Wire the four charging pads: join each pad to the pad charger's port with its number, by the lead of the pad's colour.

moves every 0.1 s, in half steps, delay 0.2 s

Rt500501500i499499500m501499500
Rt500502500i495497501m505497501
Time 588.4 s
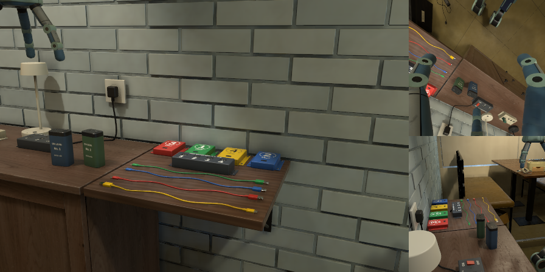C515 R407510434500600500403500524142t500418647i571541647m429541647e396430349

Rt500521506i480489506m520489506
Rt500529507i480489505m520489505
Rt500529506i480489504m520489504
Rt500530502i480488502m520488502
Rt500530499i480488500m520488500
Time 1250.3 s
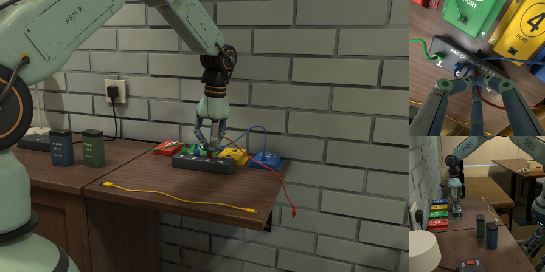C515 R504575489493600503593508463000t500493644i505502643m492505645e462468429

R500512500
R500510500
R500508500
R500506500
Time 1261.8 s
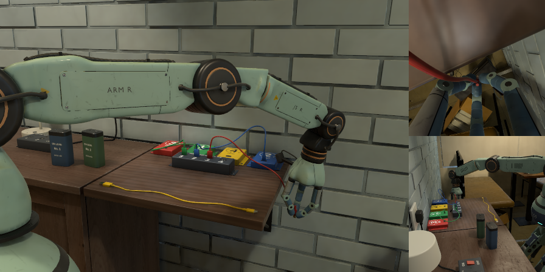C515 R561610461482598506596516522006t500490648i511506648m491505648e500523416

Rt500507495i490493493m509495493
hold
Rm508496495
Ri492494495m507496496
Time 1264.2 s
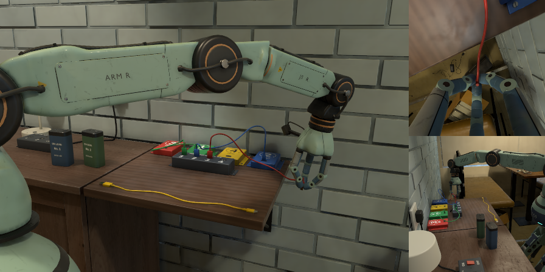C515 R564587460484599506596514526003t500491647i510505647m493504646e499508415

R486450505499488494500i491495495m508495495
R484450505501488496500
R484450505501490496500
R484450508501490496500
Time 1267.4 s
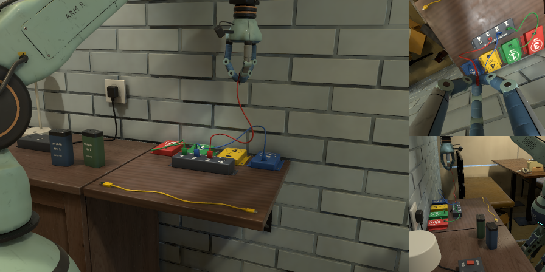C515 R523525489499600501474499597002t500491646i509507647m493504646e466466424

R473492520501468498500
R472494519498468499500
R473498520498468499500
R473500520501468498500
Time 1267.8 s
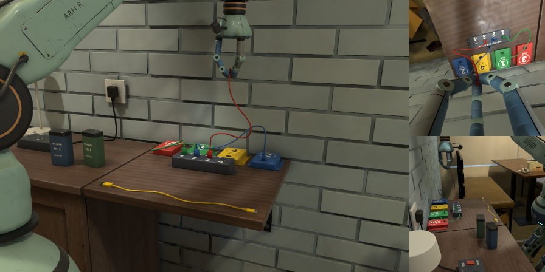C515 R517523493499600501451499587002t500491646i509507647m493504646e463465426

R473502520500468500500
R470502520498468499500
R472506522498468499500
R470510520498468499500
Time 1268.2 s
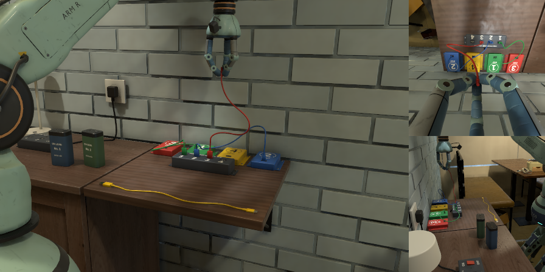C515 R511523498500600500431500572002t500491646i509507647m493504646e460465428

R470512520498468499500
R469514519500466497500
R469514519500468497500
R468514521498468499500
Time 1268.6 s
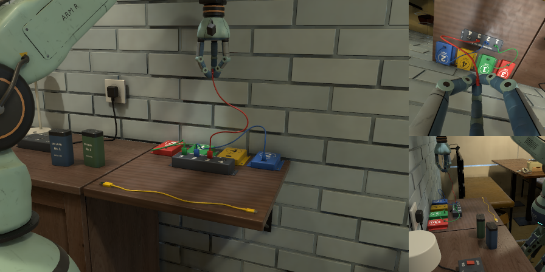C515 R505525503501600499415502553002t500491646i509507647m493504646e457465430

R469516522498468499500
R470518520498468499500
R470520520498468499500
R472520519498470499500
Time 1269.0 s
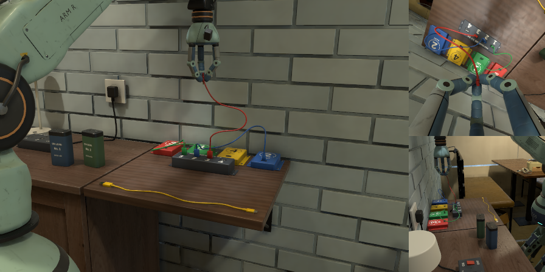C515 R498528507503600498405504530002t500491646i509507647m493504646e453466432

R482514512498482499500
hold
hold
hold
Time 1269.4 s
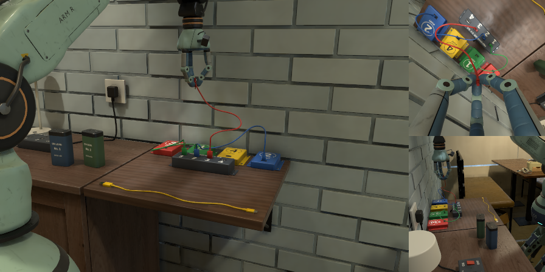C515 R493532511504600498401505513002t500491646i509507647m493504646e452467434

R487508508500486500500
R473518517498472499500
R466522520497468498500
R464524519497468498500
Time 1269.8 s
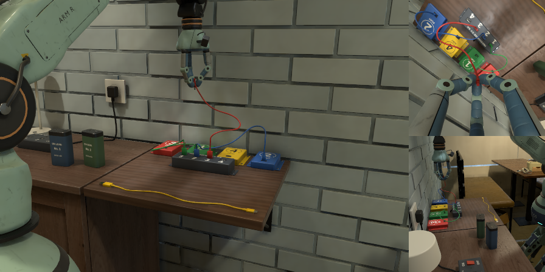C515 R491533512505600498400505506002t500491646i509507647m493504646e450467435

R463526517497472498500
R460528518497472498500
R460532521497472498500
R459536519496472499500
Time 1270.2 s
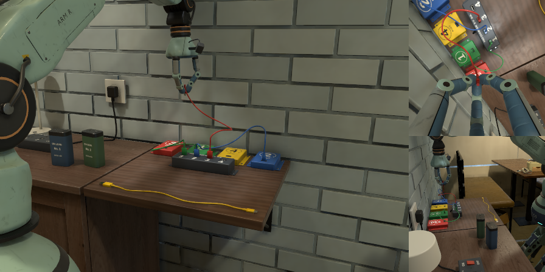C515 R483539516507600496402507482002t500491646i509507647m493504646e446469438

R462538519494472498500
R464536519495474496500
R467540515497474498500
R473542513496472499500
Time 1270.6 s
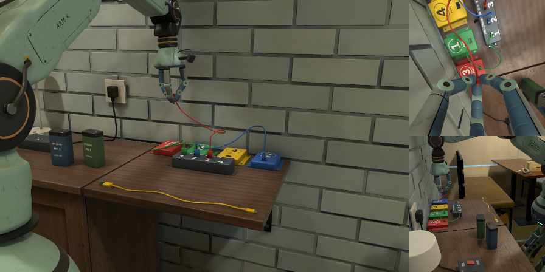C515 R475546520510599494408507461002t500491646i509507647m493504646e442473442

R479544509496472499500
R486544505496474499500
R494544501498484499500
R500546500
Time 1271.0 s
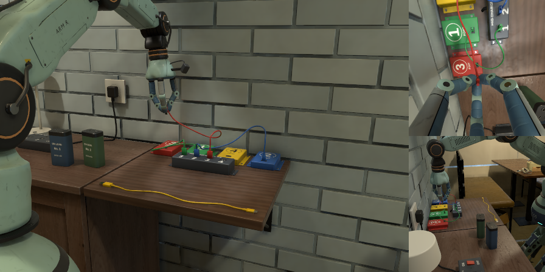C515 R469556523512599493418506443002t500491646i509507647m493504646e440476445

R502544501
R500538503500500500500
R499532502
R500526500
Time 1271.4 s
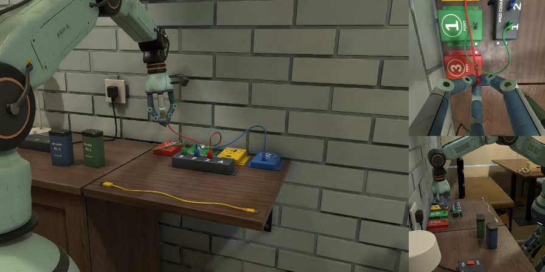C515 R469566523513599493421506439002t500491646i509507647m493503646e440479446

R500512500
hold
R498500499
hold
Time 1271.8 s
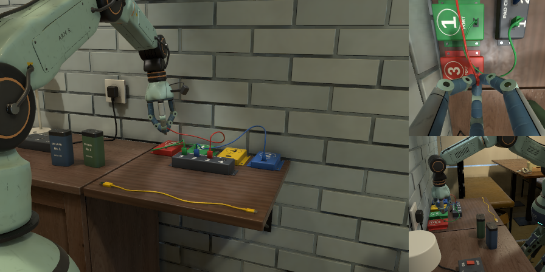C515 R469570523513599493421506439002t500491646i509507647m493503646e441481447

R500500500
hold
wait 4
R499504502
R498508503500498500500
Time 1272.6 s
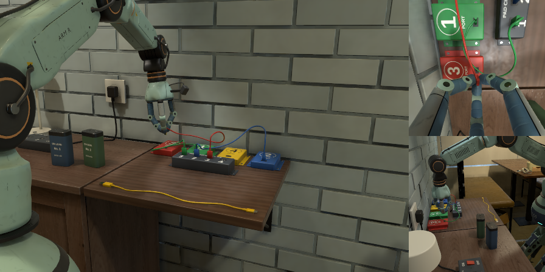C515 R469570523513599493421506439002t500491646i509507647m493503646e441481447

R498514503
R498518503500498500500
R496520505500496500500
R495520506
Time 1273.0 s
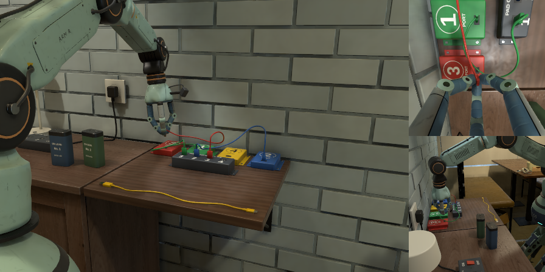C515 R468573524513599493422506438002t500491646i509507647m493503646e440482448

R496518505500498500500
R498518503500498500500
R498518503500496500500
R498518503
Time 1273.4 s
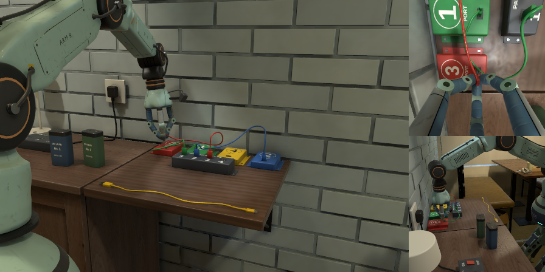C515 R467577525513599493423506436002t500491646i509507647m493503646e440485449

R498512503
R498508503
R499504502500498500500
R500502500
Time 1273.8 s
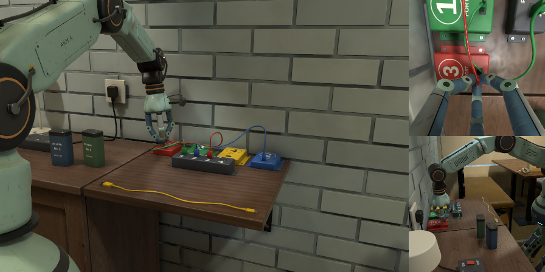C515 R467580525513599493424506435002t500491646i509507647m493503646e440487450

hold
hold
R501502498
R504502495
R505502494
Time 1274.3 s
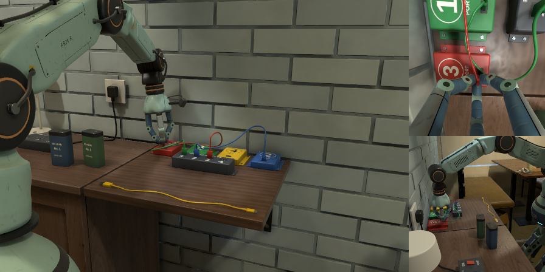C515 R467580525513599493425506434002t500491646i509507647m493503646e440487450

R506500492
R506500492
R506500492
R507500493
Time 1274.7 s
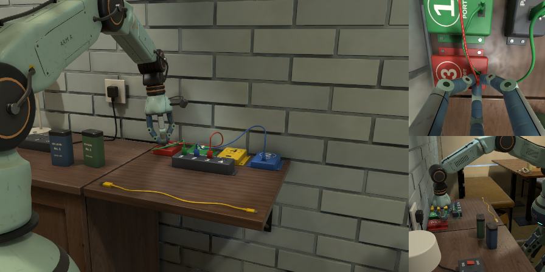C515 R468581523513599493425506434002t500491646i509507647m493503646e441485449

R507500490
R507500490
R507500490
R507500490
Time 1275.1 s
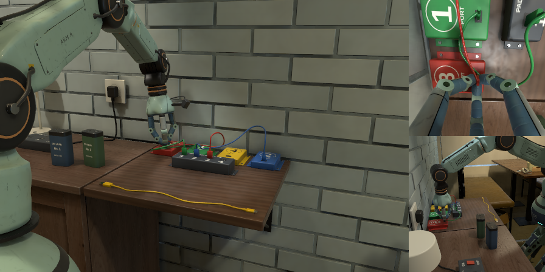C515 R470581522513599494425506434002t500491646i509507647m493503646e441484448

R506500492
R507500493
R509500491
R509500491
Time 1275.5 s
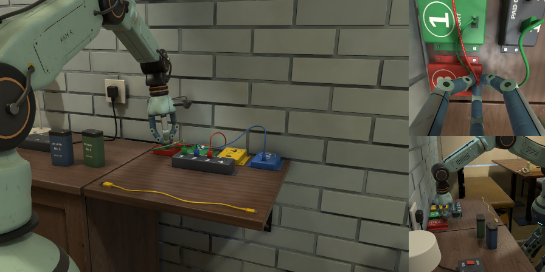C515 R471581520513599494425506434002t500491646i509507647m493503646e442482447

R507500493
hold
R501500498
hold
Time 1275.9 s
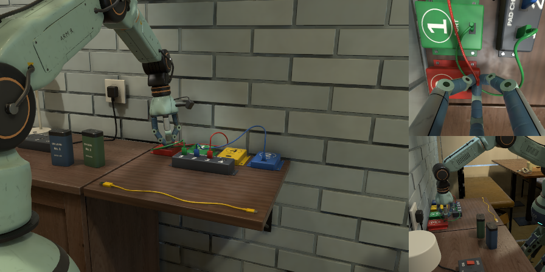C515 R473581518513599493425506434002t500491646i509507647m493503646e443481447

hold
R500496500
R500494500
R497494500
R495494504
R493496507
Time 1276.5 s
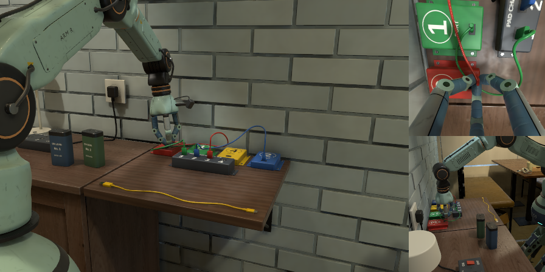C515 R473580518513599493425506434002t500491646i509507647m493503646e443481446

R491498509
R491498509
R491500509
R493500510
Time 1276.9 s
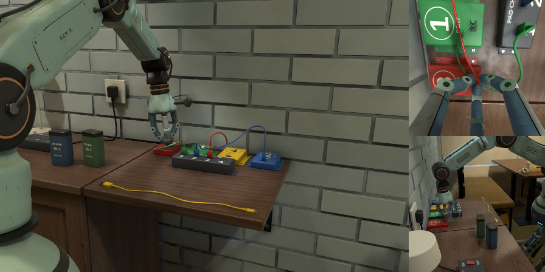C515 R471579520513599493425506434002t500491646i509507647m493503646e442481447

R493500510
R491500509
R491500509
R494502508
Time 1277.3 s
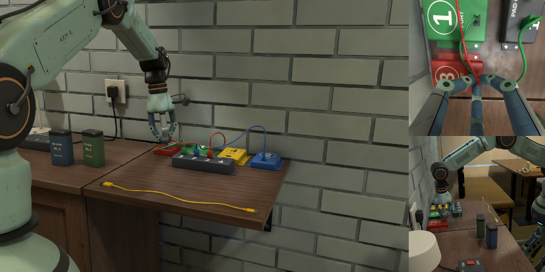C515 R469579522513599493425506434002t500491646i509507647m493503646e441483448

R495506506
hold
hold
hold
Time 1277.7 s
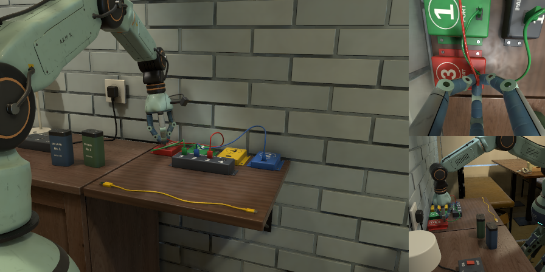C515 R468580523513599493425506434002t500491646i509507647m493503646e441485449

R502502501
R502504501
R502506501
R502504501
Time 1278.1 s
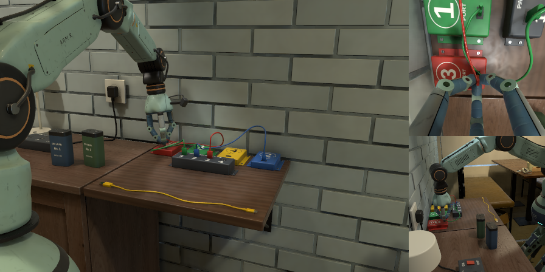C515 R468580523513599493425506434002t500491646i509507647m494503646e441485449

R502502501
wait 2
R501500498
R502500497
R502500497
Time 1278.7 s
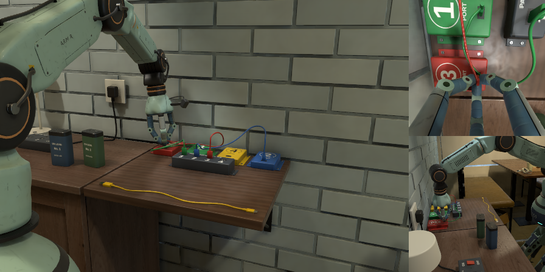C515 R468581523513599493425506434002t500491646i509507647m494503646e441485449

R501500496
R501500496
R501500496
R502500497
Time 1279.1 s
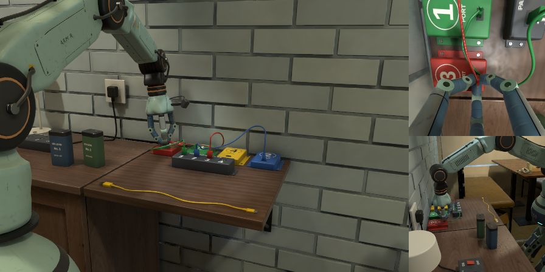C515 R469581523513599494425506434002t500491646i509507647m494503646e441484449

hold
R500500500
hold
hold
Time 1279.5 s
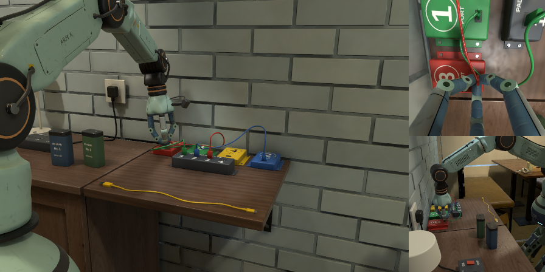C515 R469581522513599493425506434002t500491646i509507647m494503646e441484449

R501500498
R501500496
R502500494
R504500495
R504500495
R502500497
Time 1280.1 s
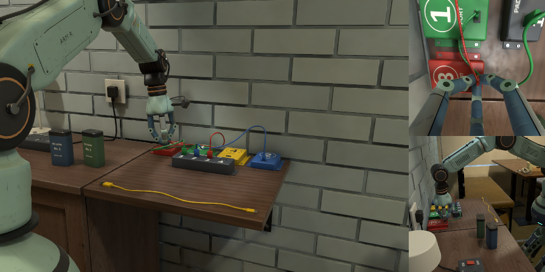C515 R469581521513599493425506434002t500491646i509507647m494503646e441483448

hold
hold
R500498500
R500496500
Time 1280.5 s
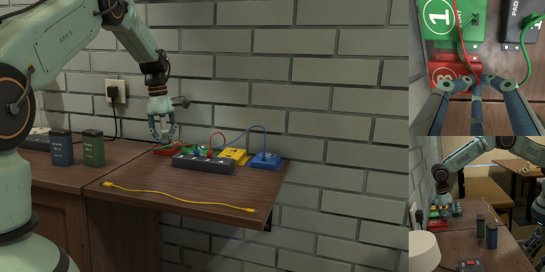C515 R470580521513599493425506434002t500491646i509507647m494503646e441483448

R499494502
R498496503
R495498506
R496500509
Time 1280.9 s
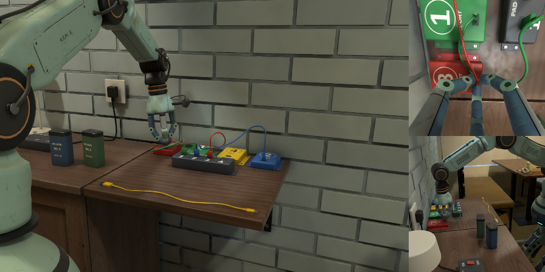C515 R470579521513599494425506434002t500491646i509507647m494503646e441483448

R496502509
R495502506
R496502505
R499504502
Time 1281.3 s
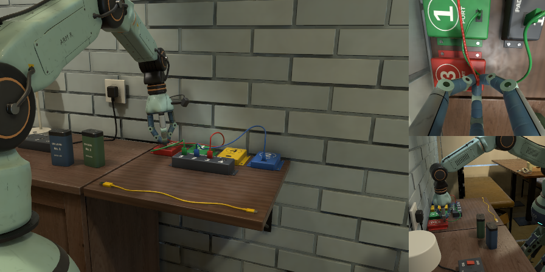C515 R469580523513599493425506434002t500491646i509507647m494503646e441484449

hold
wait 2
R499500502
R499502502
hold
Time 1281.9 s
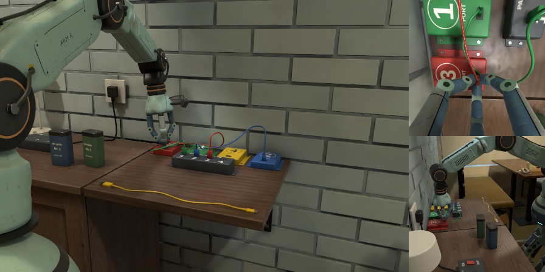C515 R468580523513599493425506434002t500491646i509507647m494503646e441485449

R500502503
hold
hold
hold
